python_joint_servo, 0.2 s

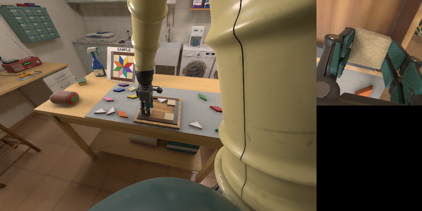R joints 162 -11 3 126 17 -37 -64, 576 -145 935, 0 1 -100, -84 55 0, 54. Torso joints 505. Base. Head -22 41. Camera 128 -32 1362, 70 -28 -66, -38 -93 0
arm.servo_j([2.834, -0.195, 0.051, 2.192, 0.293, -0.648, -1.116])
arm.gripper.move(0.054)
torso.move(0.505)
base.move(0.000, 0.000, 0.000)
head.move(-0.387, 0.720)

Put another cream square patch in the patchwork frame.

arm.servo_j([2.833, -0.195, 0.052, 2.194, 0.294, -0.645, -1.116])
arm.gripper.move(0.049)
